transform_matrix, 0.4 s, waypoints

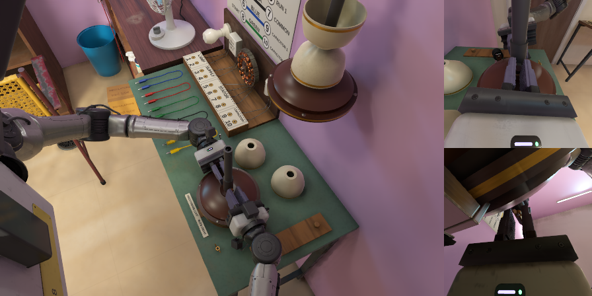R 480 68 110, 0 100 -7, -97 1 23, 16. L 481 132 107, 0 -100 -1, -99 0 -14, 12. Base. Camera 308 -250 866, 23 52 -83, 90 -43 -2
right matrix: -0.227 -0.974 -0.002 0.480 -0.072 0.015 0.997 0.068 -0.971 0.227 -0.073 0.110; gripper: 0.016
left matrix: -0.145 -0.989 -0.001 0.481 -0.010 0.002 -1.000 0.132 0.989 -0.145 -0.011 0.107; gripper: 0.012
base: 0.000 0.000 0.000

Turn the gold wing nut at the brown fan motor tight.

right matrix: -0.872 -0.489 -0.002 0.481 -0.038 0.064 0.997 0.066 -0.488 0.870 -0.074 0.110
left matrix: -0.495 -0.869 0.000 0.481 -0.003 0.002 -1.000 0.131 0.869 -0.495 -0.003 0.107; gripper: 0.000
